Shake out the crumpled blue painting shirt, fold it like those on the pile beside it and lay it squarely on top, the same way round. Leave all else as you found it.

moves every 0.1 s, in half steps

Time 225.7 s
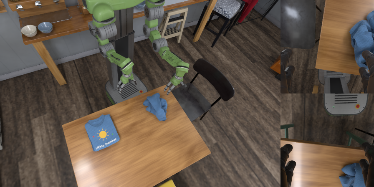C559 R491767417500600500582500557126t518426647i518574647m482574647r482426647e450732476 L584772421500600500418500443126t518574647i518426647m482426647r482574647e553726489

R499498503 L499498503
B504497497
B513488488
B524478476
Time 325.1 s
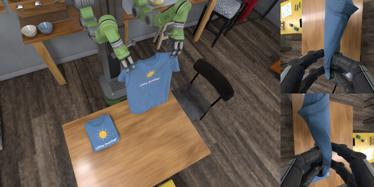C559 R496680390541587473539457419000t518497646i518510649m482507648r482492648e443678457 L560680421496587452461543581000t519505647i518490649m482491647r482505647e533677501

hold
hold
hold
hold
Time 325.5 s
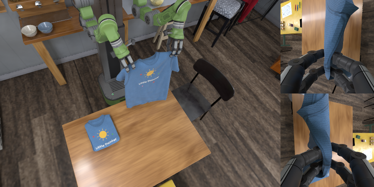C559 R496680391541587473539456419000t518497646i518510649m482507648r482492648e443678457 L560680422496587451461543581000t519505647i518490649m482491647r482505647e533677501

hold
hold
hold
hold
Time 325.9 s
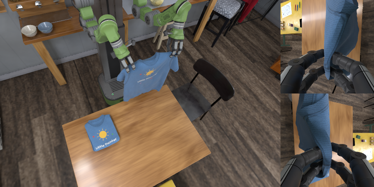C559 R496680390541587473539457419000t518497646i518510649m482507648r482492648e443678457 L560680421496587451461543581000t519505647i518490649m482491647r482505647e533677501

hold
hold
hold
hold
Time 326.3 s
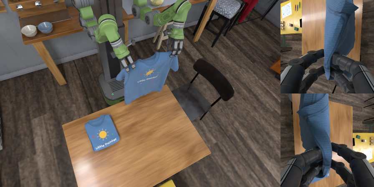C559 R496680391541587473539457419000t518497646i518510649m482507648r482492648e443678457 L560680421496587451461543581000t519505647i518490649m482491647r482505647e533677501

hold
hold
hold
hold
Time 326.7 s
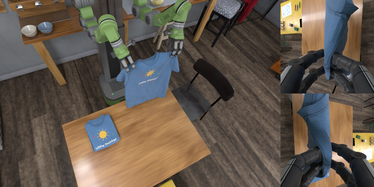C559 R496680390541587473539457419000t518497646i518510649m482507648r482492648e443678457 L560680421496587451461543581000t519505647i518490649m482491647r482505647e533677501

R498498504
hold
hold
hold
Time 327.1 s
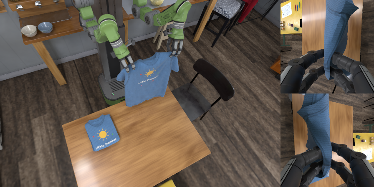C559 R496680391541587473539457419000t518497646i518510649m482507648r482492648e443678457 L560680421496587451461543581000t519505647i518490649m482491647r482505647e533677501

hold
hold
hold
hold
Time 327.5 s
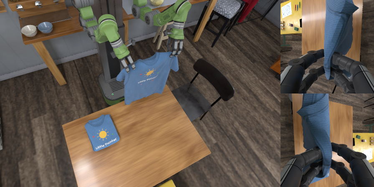C559 R496680391541587473539457419000t518497646i518510649m482507648r482492648e443678457 L560680421496587451461543581000t519505647i518490649m482491647r482505647e533677501

hold
hold
hold
hold
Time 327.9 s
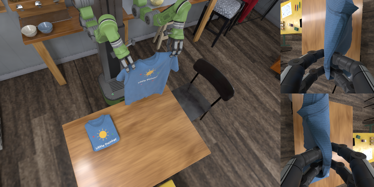C559 R496680391541587473539457419000t518497646i518510649m482507648r482492648e443678457 L560680421496587451461543581000t519505647i518490649m482491647r482505647e533677501

hold
hold
hold
hold
